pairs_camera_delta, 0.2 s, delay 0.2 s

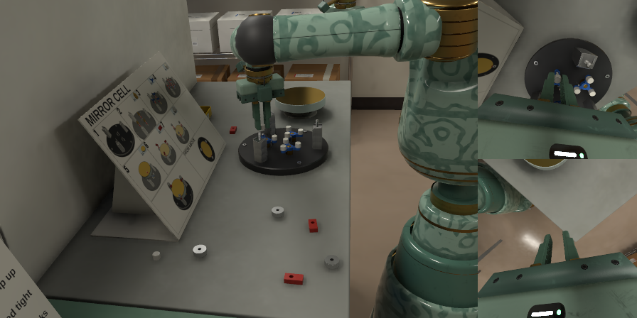R 326 -351 1494, 8 88 48, -70 -29 65, 22. L 60 -90 1235, 8 88 48, 96 -20 21, 13. Base. Camera 587, -8 -88 -48

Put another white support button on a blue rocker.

R: position x=+0 y=+0 z=+0 rotation rx=+0.0 ry=+0.0 rz=+0.0 | L: position x=+0 y=+3 z=+1 rotation rx=+0.1 ry=-0.1 rz=+0.1 grip=-13 | base forward=+0 left=+0 turn_left=+0.0
